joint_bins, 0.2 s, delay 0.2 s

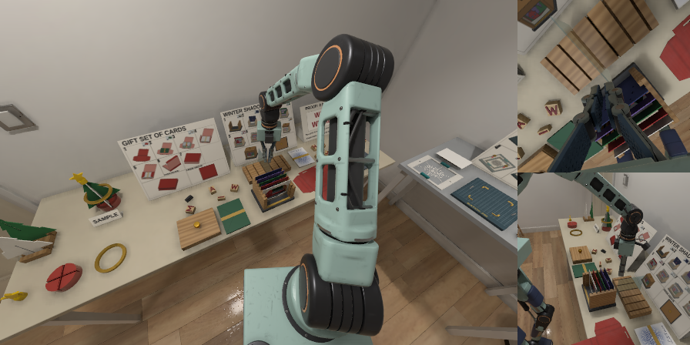R joints 9 42 23 89 -19 54 24, 575 63 161, -1 0 -100, -7 -100 0, 7. Torso joints 405. Base. Camera -2 131 737, 65 -3 -76, -5 -100 0

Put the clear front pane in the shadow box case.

127 139 133 110 122 137 99 16 128 128 128 128
